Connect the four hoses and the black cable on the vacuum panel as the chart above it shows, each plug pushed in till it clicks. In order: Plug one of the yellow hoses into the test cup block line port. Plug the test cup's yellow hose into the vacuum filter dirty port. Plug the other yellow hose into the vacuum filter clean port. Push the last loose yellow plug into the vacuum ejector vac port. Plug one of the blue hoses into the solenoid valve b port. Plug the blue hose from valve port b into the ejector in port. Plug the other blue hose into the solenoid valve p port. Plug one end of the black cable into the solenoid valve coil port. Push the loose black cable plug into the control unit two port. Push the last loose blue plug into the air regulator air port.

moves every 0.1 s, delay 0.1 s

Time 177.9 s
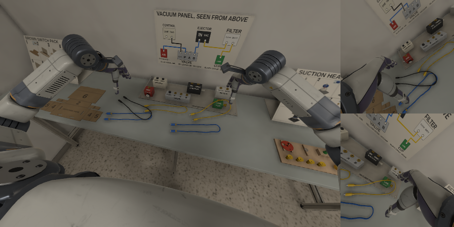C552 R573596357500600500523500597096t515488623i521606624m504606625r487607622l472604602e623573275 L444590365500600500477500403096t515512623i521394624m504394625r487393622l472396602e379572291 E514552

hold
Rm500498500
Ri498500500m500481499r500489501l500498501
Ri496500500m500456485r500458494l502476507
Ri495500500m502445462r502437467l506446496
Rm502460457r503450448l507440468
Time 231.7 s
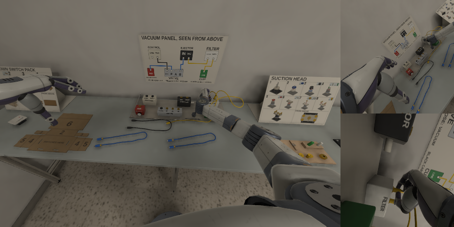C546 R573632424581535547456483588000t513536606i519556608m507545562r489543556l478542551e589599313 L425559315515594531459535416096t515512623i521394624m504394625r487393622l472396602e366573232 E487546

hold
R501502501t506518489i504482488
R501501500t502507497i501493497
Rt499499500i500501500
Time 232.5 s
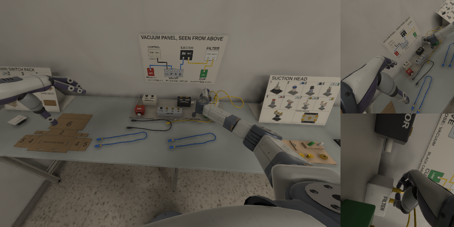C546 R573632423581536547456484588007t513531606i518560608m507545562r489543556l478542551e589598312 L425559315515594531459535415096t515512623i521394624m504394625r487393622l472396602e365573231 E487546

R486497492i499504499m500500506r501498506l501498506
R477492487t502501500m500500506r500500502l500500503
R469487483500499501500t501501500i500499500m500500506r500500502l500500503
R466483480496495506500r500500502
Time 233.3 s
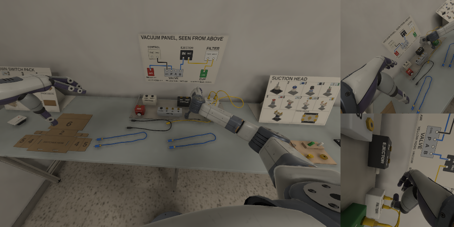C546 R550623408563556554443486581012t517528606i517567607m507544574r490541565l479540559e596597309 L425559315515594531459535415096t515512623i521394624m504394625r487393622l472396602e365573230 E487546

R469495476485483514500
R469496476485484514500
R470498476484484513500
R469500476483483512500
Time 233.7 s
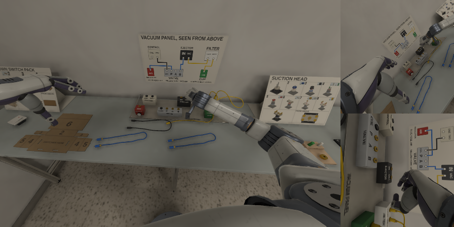C546 R536623398539577551427491568012t517528606i517567607m507544574r490540566l478539559e601593308 L425559315515594531459535415096t515512623i521394624m504394625r487393622l472396602e365573230 E487546

R470502476482483511500
R469504476482484511500
R470506477481484510500
R470508478481484509500
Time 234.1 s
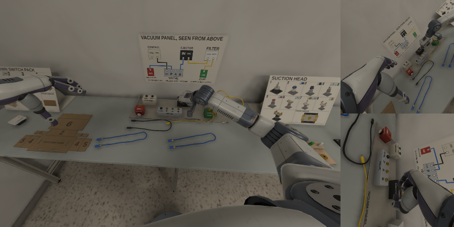C546 R523625387516592536414495551012t517528606i517567607m507544574r490540566l478539559e602590310 L425559315515594531459534415096t515512623i521394624m504394625r487393622l472396602e365573230 E487546

R470510478481484508500
R471513479481483507500
R472516480480483505500
R474521481480484504500
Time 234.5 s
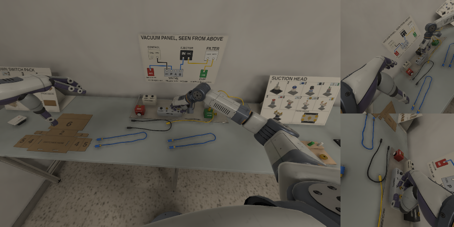C546 R512629378503599515406498533012t517528606i517567607m507544574r490540566l478539559e597591312 L425559315515594531459534415096t515512623i521394624m504394625r487393622l472396602e365573230 E487546

R476523484481485503500
R484523489486489502500
R491520493492493501500
R497514496496497501500
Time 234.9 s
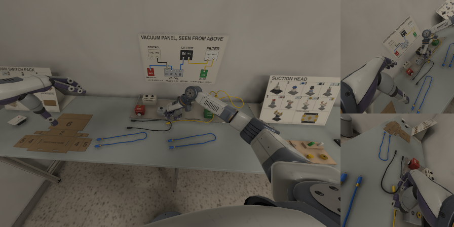C546 R504638371499600492401500515012t517528606i517566607m507544574r490540566l478539559e586594316 L425559315515594531459534415096t515512623i521394624m504394625r487393622l472396602e366573230 E487546

hold
hold
hold
hold
R499509499501500499500t500502500i500499500
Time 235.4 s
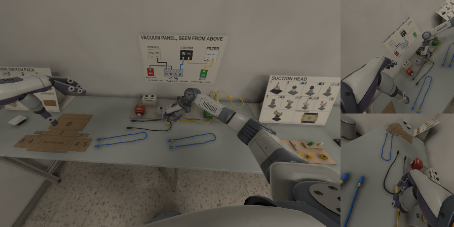C546 R503641370498599490401500514012t517528606i517566607m507544574r490540566l478539559e584595316 L425559315515594531459535415096t515512623i521394624m504394625r487393622l472396602e365573230 E487546

R499517496t501504499i501496499m500500498r500500498l501501498
R498523495t501500500i500499500m499500500r500500501l501500500e500506496
R499523496501500500500r500500501
R499521497t500498501l500500501
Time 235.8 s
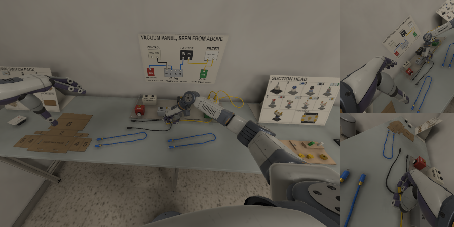C546 R502646369499600491401501513009t518530606i518564607m506544573r490540565l479539558e584597315 L425559315515594531459535415096t515512623i521394624m504394625r487393622l472396602e365573230 E487546

R499517498m500500501
R499511499
R500507500
hold
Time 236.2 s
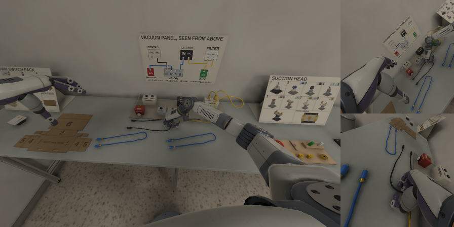C546 R502654368499600491401500513011t518528607i518565607m506544574r490540566l479539560e583599314 L425559315515594531459534415096t515512623i521394624m504394625r487393622l472396602e365573230 E487546

R500501500
Rt500505500i501496501
hold
Ri500495500
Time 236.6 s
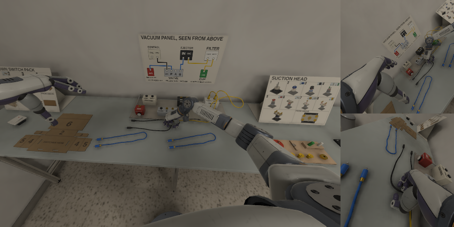C546 R502654368499600492401500513008t518531607i518563608m506544574r490540566l479539560e583600314 L425559315515594531459535415096t515512623i521394624m504394625r487393622l472396602e365573231 E487546

Ri500495500
Rt500501500i500495500
Rt500502500i501495500
Rt500503500i501495500
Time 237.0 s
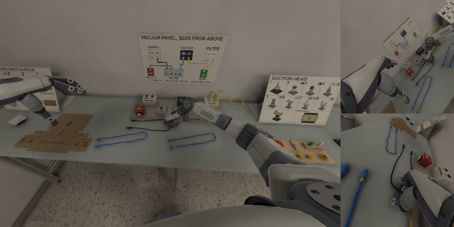C546 R502654368499600492401500513002t518534606i518558608m506544574r490540566l479539560e583600314 L425559315515594531459535415096t515512623i521394624m504394625r487393622l472396602e365573231 E487546

Rt500503500i501495500
Rt500503500i500496500
Rt500503500i500496500
Rt500503500i500495499
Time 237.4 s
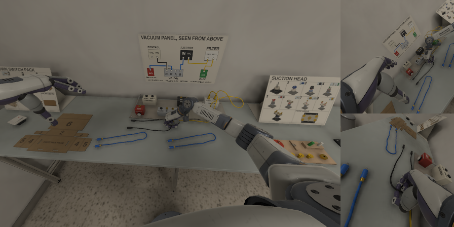C546 R502654368499600491401500513000t518536607i519554608m506544574r490540566l479539560e583600314 L425559315515594531459535415096t515512623i521394624m504394625r487393622l472396602e365573231 E487546

Rt500502499i500497499
Rt501506496i502494496m500500498r500500498l500500498
Rt501510494i502490494m500500497r500500497
Rm500500497r500500497l501500497
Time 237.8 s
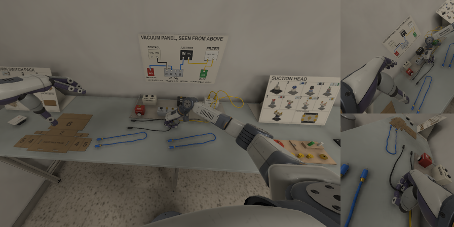C546 R502654368499600492401500513000t518536607i519553608m506544574r490540566l479539559e583600314 L425559315515594531459535415096t515512623i521394624m504394625r487393622l472396602e365573231 E487546

Rm500500497r500500497
Rm500500497r500500497l501501498
Rm500500497r500500497l500500498
Rm500500497r500500497l500500498
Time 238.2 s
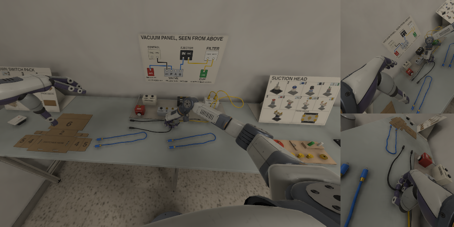C546 R502654368499600491401500513000t518537606i520552607m506544569r490540561l479540556e583600314 L425559315515594531459535415096t515512623i521394624m504394625r487393622l472396602e365573231 E487546

Rm500500497l500500498
Rm500500497r500501497l500501498
Rm500500497l500501498
R500500500l500501498
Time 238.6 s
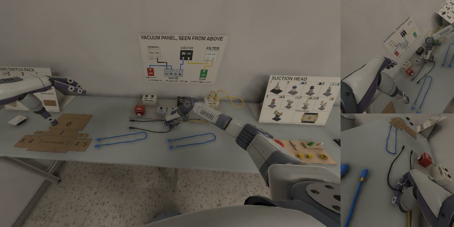C546 R502654368499600491401500513000t518537606i520552607m506544566r490540559l479540553e583600314 L425559315515594531459535415096t515512623i521394624m504394625r487393622l472396602e365573230 E487546

R500496500m500501498r500501499
R500493500l500501499
R500489500r499501499
R500488500r499501499
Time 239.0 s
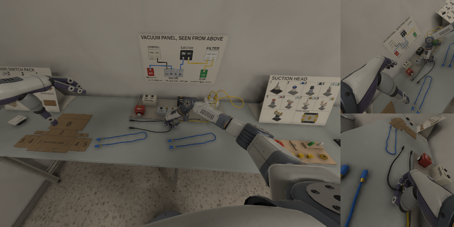C546 R502653368499600491401500513000t518537606i520552608m506545563r490542557l478541551e583599314 L425559315515594531459534415096t515512623i521394624m504394625r487393622l472396602e365573230 E487546

R500488500
R500489500
R500492500
hold
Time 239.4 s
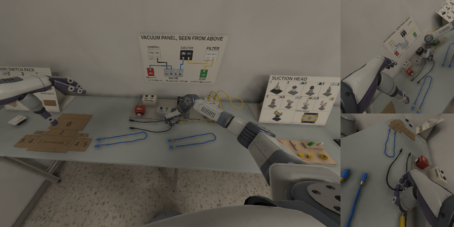C546 R502648368499600492401500513000t518537606i520552608m506545563r490542556l478542551e584597315 L425559315515594531459535415096t515512623i521394624m504394625r487393622l472396602e365573230 E487546

hold
hold
hold
hold
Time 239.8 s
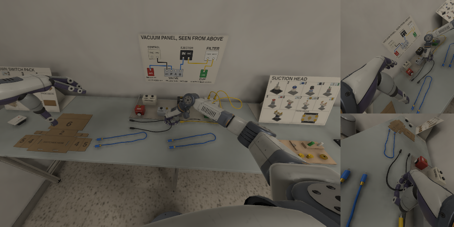C546 R502647368499600491401500513000t518537606i520552608m506545563r490542556l478542551e585597315 L425559315515594531459535415096t515512623i521394624m504394625r487393622l472396602e365573230 E487546

hold
hold
hold
R493502502t501512494i502489493
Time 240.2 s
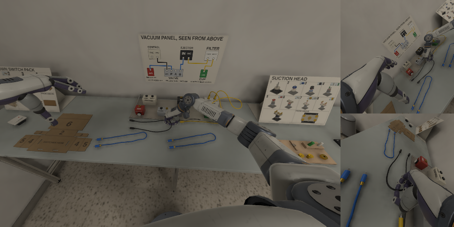C546 R502647368499600491401500513000t518537606i520552608m506545563r490542556l478542551e584597315 L425559315515594531459535415096t515512623i521394624m504394625r487393622l472396602e365573230 E487546

R487505504t502517490i503484489
R482509505t502518489i503484488
R482512504
R487513503t502518489r500501500
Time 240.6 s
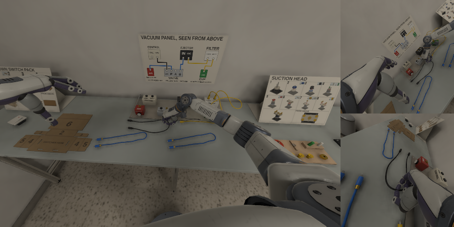C546 R498649369499600491401500513000t518537606i519552607m506545563r490542556l478542551e580598316 L425559315515594531459534415096t515512623i521394624m504394625r487393622l472396602e365573230 E487546

R494512501
R499508500500501501500t501510494i502492494m500500502r500499502l500499501
R501503500t499496499i499508499m500500505r500499504l501499503
Rt499488501i498519501m500498508r500498507l501497506
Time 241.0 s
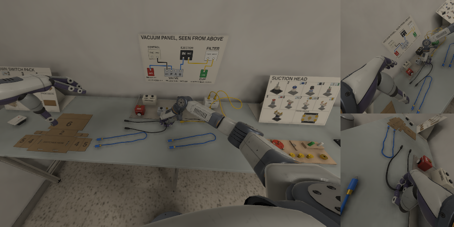C546 R494654370499600491401500514000t518537606i519552607m506545564r490542557l478541552e576600316 L425559315515594531459534415096t515512623i521394624m504394625r487393622l472396602e365573230 E487546

R501499500t499485501i498521501m500499508r500499504l501498507
R502500500t499487502i498514501m500500506
Rt499494500i499505500r500500502
R502500500m500500502
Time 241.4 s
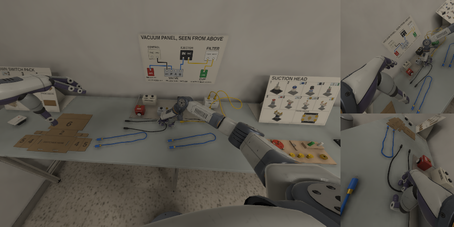C546 R495654370498600491401500514019t517524606i517573608m506543572r490541562l479539558e576600316 L425559315515594531459535415096t515512623i521394624m504394625r487393622l472396602e366573230 E487546

Ri500499500r500500502
R502500500r500500502
hold
R501496500r500499501
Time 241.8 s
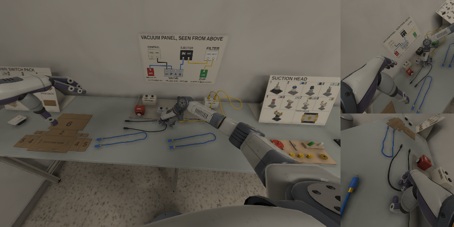C546 R495654370498600491401500514021t516522606i517573608m506543574r490541565l479539559e577600316 L425559315515594531459534415096t515512623i521394624m504394625r487393622l472396602e365573230 E487546

R500492500t500502500
R501487500t501505499i501495498m500500499
R503484499t501504500i501495500m500501500
R507481499t501503500m500501500
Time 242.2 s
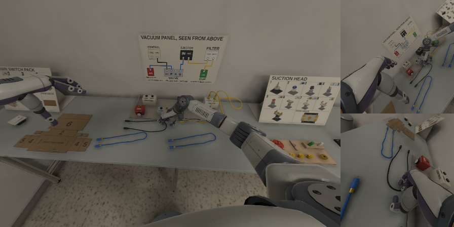C546 R496650370498600491401500514017t517525606i517570607m506543574r490540566l479539559e579598316 L425559315515594531459535415096t515512623i521394624m504394625r487393622l472396602e365573230 E487546

R509481499i500497501m500500501
R507487500t500502500
Rt499500500i500497499m500499500
Rt500507498i501491497m500500497r500501498l500501498
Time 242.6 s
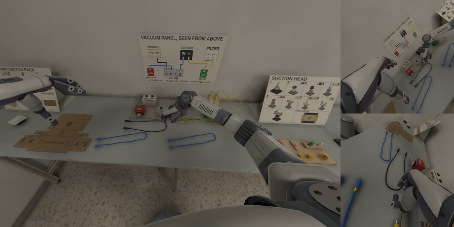C546 R499644370498600491401500514013t517527606i517566608m506544575r490540566l479539559e581597316 L425559315515594531459535415096t515512623i521394624m504394625r487393622l472396602e365573230 E487546

Rt500501500i500498500m500500499r500501500l500501500
Ri499503501m500500501r500500501l500500501
R502499501500503500500t500497501
R505497502499509500500
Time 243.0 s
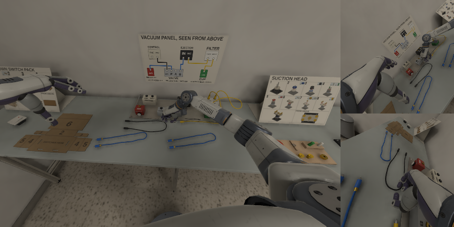C546 R499644370498600491401500515010t517529606i518565607m506543574r490540566l478539559e582597316 L425559315515594531459534415096t515512623i521394624m504394625r487393622l472396602e365573230 E487546

R509495503497516501500e515497496
R512494503496522501500
R515494505496526502500
R515494505496527503500
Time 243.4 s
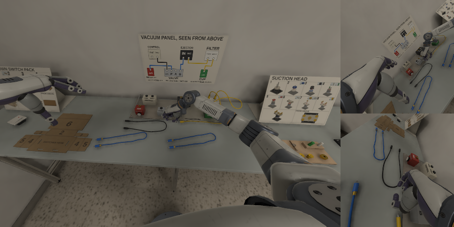C546 R502642371496599488406500534012t517528606i517566608m506543574r490540566l478539560e587596315 L425559315515594531459535415096t515512623i521394624m504394625r487393622l472396602e365573230 E487546

R515495505496526503500
R515496504496526503500
R516497505496527503500
R517499505496527504500
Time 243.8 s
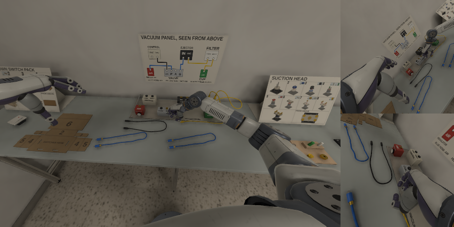C546 R509639373485598486429500571012t517528606i517566608m506543574r490540566l478539560e596596309 L425559315515594531459535415096t515512623i521394624m504394625r487393622l472396602e365573230 E487546

R516500505497526505500
R516501504498526504500
R515503504498526504500
R515505504498526505500
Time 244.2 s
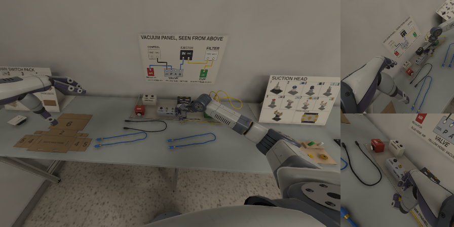C546 R514639375476596489456499590012t517528606i517566608m506543574r490540566l478539560e600598305 L425559315515594531459535415096t515512623i521394624m504394625r487393622l472396602e365573230 E487546

R514507503499526505500
R512509502500526505500
R509513501500524504500
R507517501500519504500e496513490
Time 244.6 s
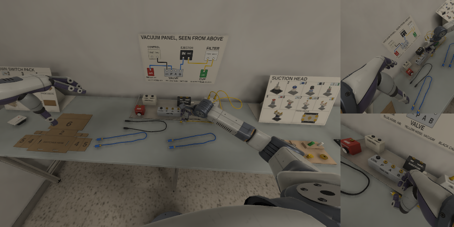C546 R520642377466594498493499600012t517528606i517566608m506543574r490540566l478539560e602603300 L425559315515594531459535415096t515512623i521394624m504394625r487393622l472396602e365573230 E487546

R505519501500512502500
R502517501500505501500
R500514500
R500510500
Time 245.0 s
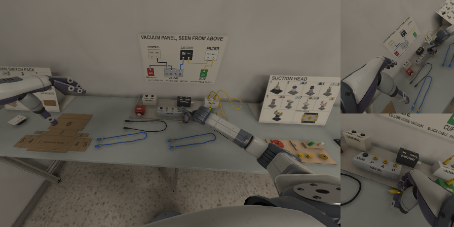C546 R522649378463593505512500599012t517528606i517566608m506543574r490540566l478539560e600607296 L425559315515594531459534415096t515512623i521394624m504394625r487393622l472396602e365573230 E487546

R500507498500498500500
R501504494500494500500
R502502491500490500500
R502501490500486500500
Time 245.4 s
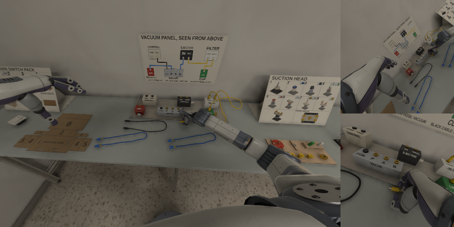C546 R522652376463593503506500600012t517528606i517566608m506543574r490540566l478539560e602607295 L425559315515594531459535415096t515512623i521394624m504394625r487393622l472396602e366573230 E487546

R502501491500485500500
R502501492500486500500
R501501494500490500500
R501500497500495500500
